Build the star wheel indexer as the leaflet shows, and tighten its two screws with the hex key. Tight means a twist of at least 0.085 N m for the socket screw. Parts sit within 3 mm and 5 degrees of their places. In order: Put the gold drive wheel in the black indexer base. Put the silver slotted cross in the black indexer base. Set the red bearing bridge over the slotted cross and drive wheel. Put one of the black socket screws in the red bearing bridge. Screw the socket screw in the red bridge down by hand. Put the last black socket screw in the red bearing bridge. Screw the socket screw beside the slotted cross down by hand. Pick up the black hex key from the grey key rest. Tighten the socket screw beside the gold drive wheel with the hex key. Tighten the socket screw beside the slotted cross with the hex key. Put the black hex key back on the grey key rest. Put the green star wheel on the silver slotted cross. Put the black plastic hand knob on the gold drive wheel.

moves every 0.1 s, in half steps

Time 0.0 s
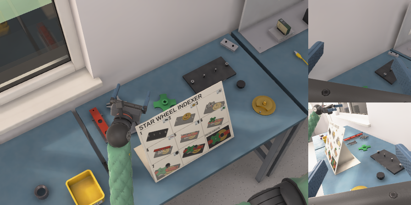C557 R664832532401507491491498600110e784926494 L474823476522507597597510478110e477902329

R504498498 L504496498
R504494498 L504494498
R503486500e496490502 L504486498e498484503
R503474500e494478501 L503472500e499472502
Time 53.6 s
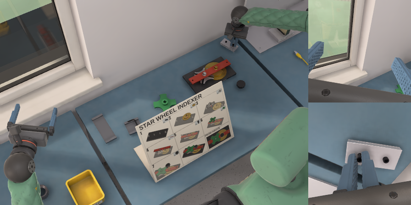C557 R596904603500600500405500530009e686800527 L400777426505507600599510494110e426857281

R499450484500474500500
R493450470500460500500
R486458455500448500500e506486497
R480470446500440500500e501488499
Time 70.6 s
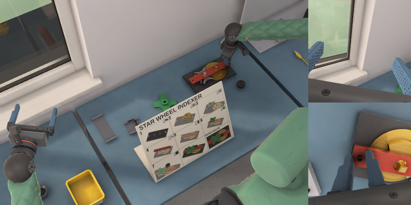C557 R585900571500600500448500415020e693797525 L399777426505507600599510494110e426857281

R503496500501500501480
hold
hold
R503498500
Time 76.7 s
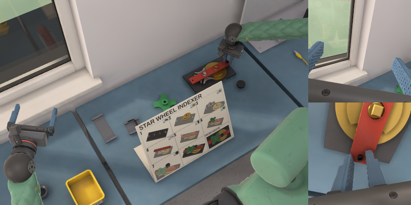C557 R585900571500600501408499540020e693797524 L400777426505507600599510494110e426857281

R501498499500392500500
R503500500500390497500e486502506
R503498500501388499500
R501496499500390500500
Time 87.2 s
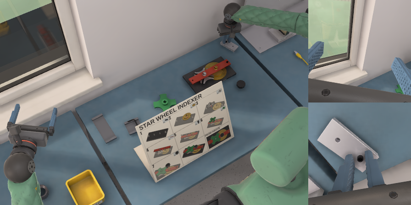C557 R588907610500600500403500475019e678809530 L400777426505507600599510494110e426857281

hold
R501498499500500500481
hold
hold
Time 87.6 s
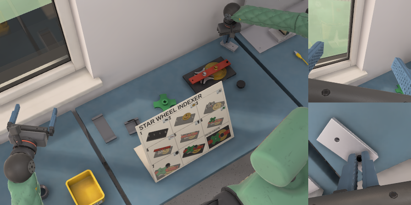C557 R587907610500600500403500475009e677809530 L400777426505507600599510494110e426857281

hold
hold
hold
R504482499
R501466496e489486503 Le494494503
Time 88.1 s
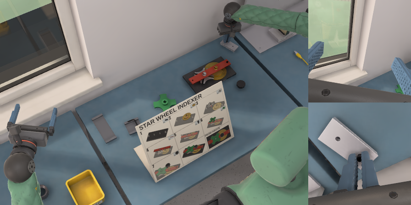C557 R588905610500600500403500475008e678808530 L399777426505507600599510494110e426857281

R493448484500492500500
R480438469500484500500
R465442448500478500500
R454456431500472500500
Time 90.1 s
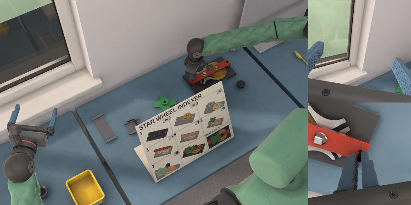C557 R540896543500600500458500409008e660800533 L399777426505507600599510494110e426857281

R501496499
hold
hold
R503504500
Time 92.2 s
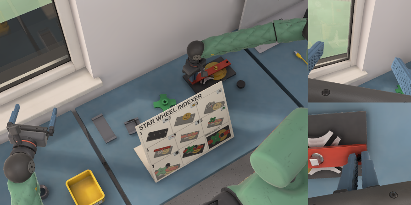C557 R540900543500600500418500443008e659802534 L400777426505507600599510494110e426856281

R501500499499606501500e490508501
R501498499499606501500
R503498500499608501500
R503498500500608503500e487508501
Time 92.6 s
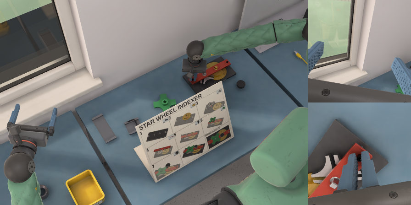C557 R540900543500600500402500519008e660803534 L399777426505507600599510494110e426856281

R503498500501606501500
R501498499500608500500
R501498499499606501500e489512500
R501498499500608503500
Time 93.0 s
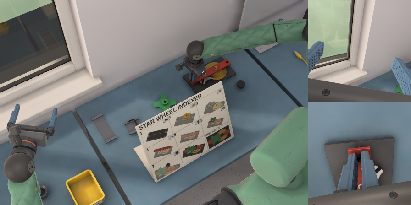C557 R540900543500600500445500583008e660803534 L400777426505507600599510494110e426856281

R501498499499606501500e490508501
R501498499499606501500
R501498499500606500500e489508503
R501498499500606500500
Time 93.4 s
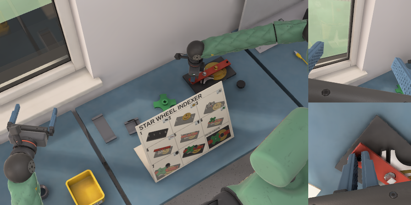C557 R540900543500600500522500598008e660804534 L400777426505507600599510494110e426857281

R501498499500604500500e486506503
R501498499499606501500
R503498500500606503500
R503498500501608501500e493506501
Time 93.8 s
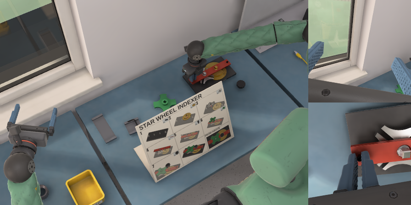C557 R540900543499600500585500553008e661805533 L399777426505507600599510494110e426857281

R503498500500606500500
R501498499499608501500
R501498499499608501500e490508501
R503498500499608501500
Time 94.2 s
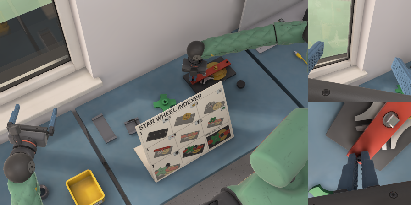C557 R540900543499600500597501475008e661806533 L399777426505507600599510494110e426856281

R503498500499606501500e490506501
R503498500499604501500
R503498500500608500500
R503498500500600500512e490508501
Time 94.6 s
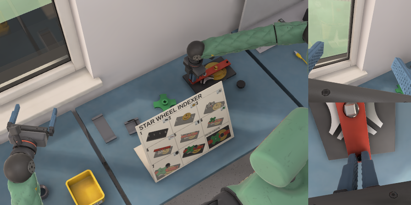C557 R540900543499600500559501419008e661807533 L399777426505507600599510494110e426856281

R503498500500560500500
R503498500500524500500
R501498499
hold
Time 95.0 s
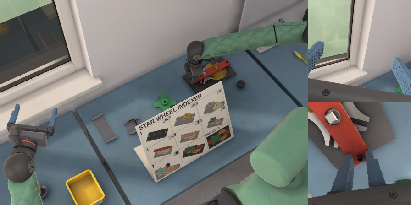C557 R540900543500600501524501403020e661807533 L400777426505507600599510494110e426856281

hold
hold
R503498500500454500500
R504498499500408500500e490500501
R504498499500390500500
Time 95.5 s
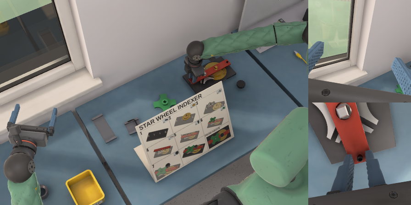C557 R540900543500600500555500416020e661806533 L399777426505507600599510494110e426856281

R501496499500388500500
R501498499500388500500e486498503
R503498500501390501500
R503496500503388500500
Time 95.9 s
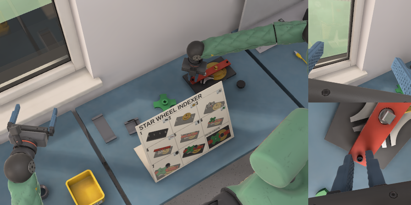C557 R540900543499600500597501474020e661805533 L400777426505507600599510494110e426857281

R503494500501390499500e486496503
R503498497500390500500
R503498497500388500500
R504500499501390499500e486502503
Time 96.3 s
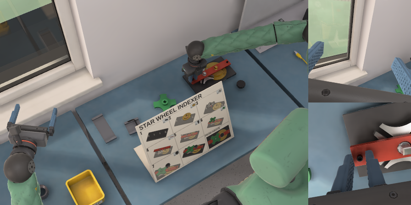C557 R540900543499600500578500563020e661805534 L400777426505507600599510494110e426857281

R503498500501392499500
R503496500500390500500
R503498500500388500500e489502503
R503498500501390501500
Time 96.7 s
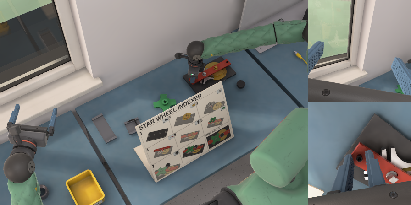C557 R540900543500600500518500598020e660804534 L399777426505507600599510494110e426857281

R501496499501388501500e486498503 Le496494501
R503498497500390500500
R501496499500390500500
R503498500501390499500e487500501
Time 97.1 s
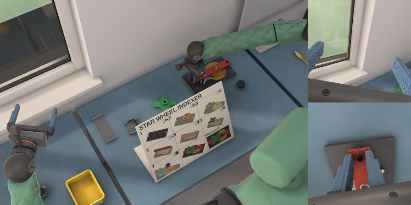C557 R540900543499600500432499573020e660803534 L399777426505507600599510494110e426856281

R503498500501388499500
R503496500500390500500
R503496500500390500500e490500501
R504498499500390500500
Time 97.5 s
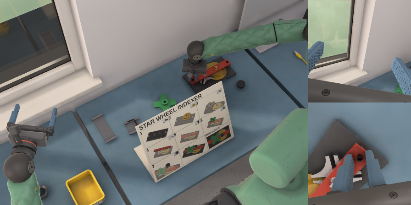C557 R540900543499600500400499498020e660803534 L399777426505507600599510494110e425856281

R501496499501390499500e480500503
R501498499501390499500
R501498499500390500500
R504500499500388500500e490504501
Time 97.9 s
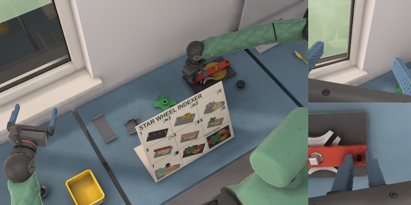C557 R540900543500600500434500425020e660802534 L399777426505507600599510494110e426856281

R503496500501398501500
R503496500501434501500
R504498499500478500500
hold
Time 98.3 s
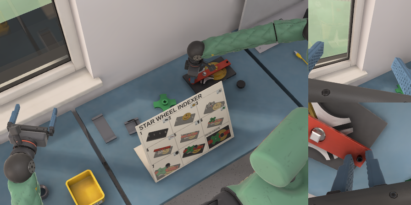C557 R540900543499600500477500403020e660802534 L400777426505507600599510494110e426856281

R503498500500500500480
R503498500
hold
hold
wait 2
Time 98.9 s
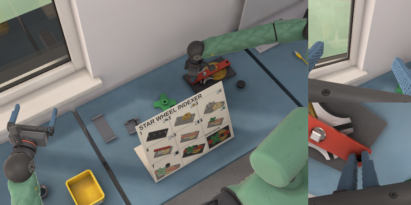C557 R540900543499600500477500403009e660802534 L399777426505507600599510494110e426856281

R501498499500546500500e487502501
R501498499500592500500
R501498499500610500500
R503498500499612501500e486504503
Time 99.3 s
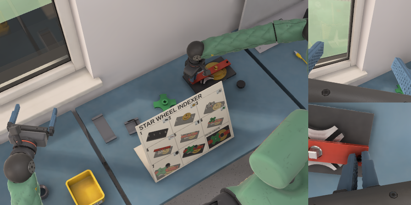C557 R540900543500600501439500421009e660802534 L399777426505507600599510494110e425857281

R503498500499614501500
R503498500499612501500
R503498500499612501500e490510501 Le494498503
R503498500500610500500
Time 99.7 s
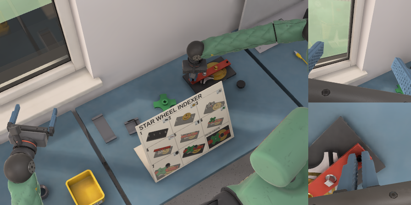C557 R540900543499600500400499504009e660802534 L399777426505507600599510494110e426856281

R503498500500608500500
R503498500499610501500e487506501
R503498500499610501500
R503498500500612500500
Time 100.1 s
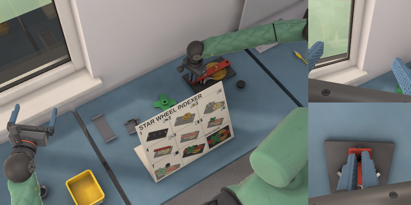C557 R540900543499600500434500575009e660803534 L400777426505507600599510494110e426856281

R503498500500612500500
R503498500500612500500e489508503
R504498499500610500500
R504498499500610500500e489506503
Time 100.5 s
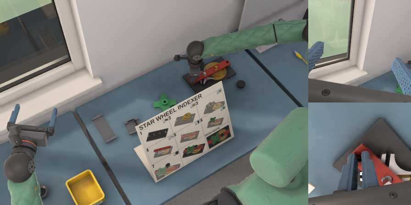C557 R540900543499600500512500599009e660804534 L399777426505507600599510494110e426856281

R504498499500610500500
R504498499499610501500e486506503
R504498499499608501500
R504498499500610500500
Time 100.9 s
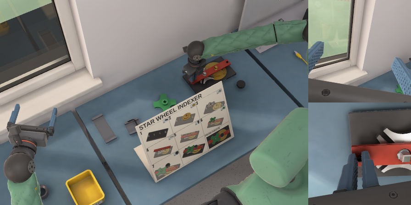C557 R540900543499600500581501559009e661804534 L399777426505507600599510494110e426856281

R504498499500612500500e486506503
R503498497499610501500
R503498497499612501500
R503498497499610501500e490510501
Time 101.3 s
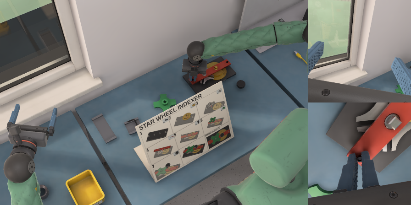C557 R540900543499600501599501489009e661806533 L399777426505507600599510494110e426856281

R503498497497608500500
R503498497497610500500
R501498499499612501500e490508501
R501498499499606501511
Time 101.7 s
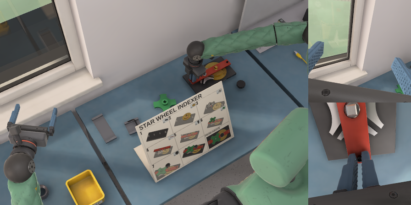C557 R540900543499600501551501414009e661806533 L400777426505507600599510494110e426856281

R501498499499564501500
R501498499500522500500
R503498500500504500500
R503496500
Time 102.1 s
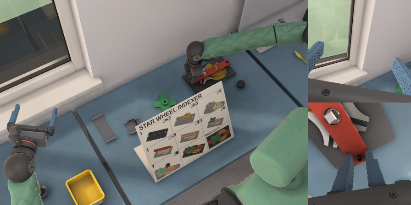C557 R540900543500600500525501403020e661807533 L399777426505507600599510494110e426856281

hold
hold
hold
R503498500500454500500
R501498499500408500500e483498503
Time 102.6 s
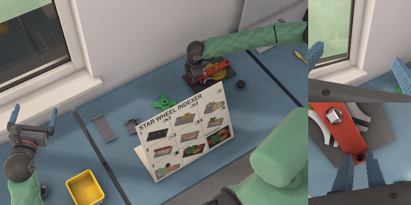C557 R540900543500600500537500407020e661807533 L400777426505507600599510494110e426856281

R503498497500390500500
R501496499501390501500
R503496500503390500500e490498501
R504498499501388499500
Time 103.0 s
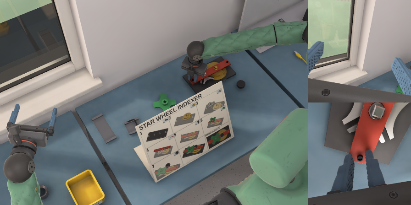C557 R540900543499600500593501464020e661806533 L399777426505507600599510494110e426856281

R504498499501388499500e483494503
R503500500500388500500
R500496500500390500500
R503498500500390500500
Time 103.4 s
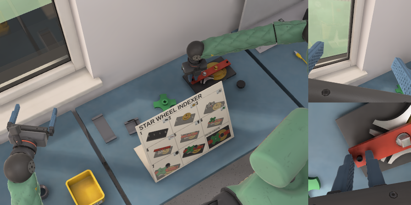C557 R540900543500600500594500535020e660805534 L399777426505507600599510494110e426856281

R504496499501390501500e486500503
R504496499501390501500
R501496499501390499500
R501500499501390499500e484502504
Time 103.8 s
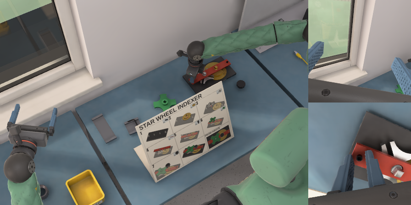C557 R540900543499600500538500592020e660804534 L400777426505507600599510494110e426856281

R501498499500388500500
R503498500500390500500e489502503
R504498499500390500500
R503496500500390500500e487498501 Le494494503
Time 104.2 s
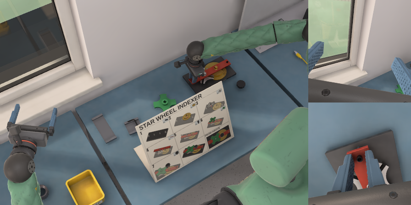C557 R540900543500600500448500585020e660804534 L399777426505507600599510494110e426856281

R503498500500390500500
R503498500501390501500
R503496500501390501500e487500501
R503496500501388499500
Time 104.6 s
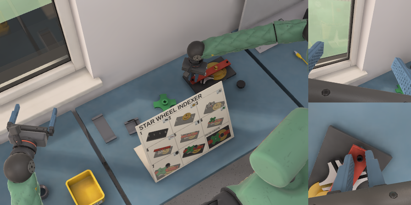C557 R540900543499600500402499520020e660803534 L399777426505507600599510494110e426856281

R501496499501390499500
R503498497500390500500e487500501
R503498500500388500500
R503496500501390499500
